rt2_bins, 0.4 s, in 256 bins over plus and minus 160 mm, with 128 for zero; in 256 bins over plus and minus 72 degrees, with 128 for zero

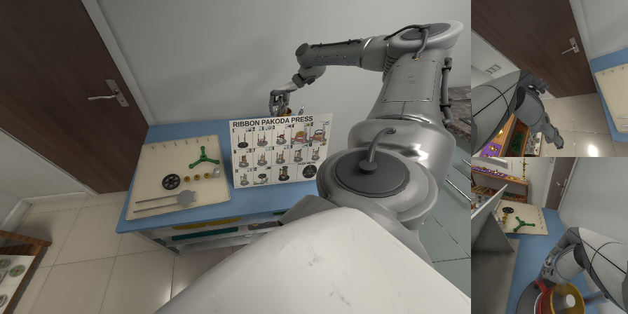R 539 -577 189, -19 25 -95, 79 62 0, 6, tips 16 34 134, 17 64 136, 7 49 68, -11 47 60. L 583 313 465, 0 0 -100, -100 0 0, 104, tips 9 10 133, 25 -112 135, 7 -113 135, -11 -113 131. Base. Head -35 50. Camera 118 -45 641, 52 -36 -77, -57 -82 0

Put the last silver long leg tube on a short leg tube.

0 128 128 128 128 128 128 255 128 128 128 128 128 128 128 128 128 128 128 128 128 128 128 128 128 128 0 128 128 128 128 128 128 128 128 128 128 128 128 128 128 128 128 128
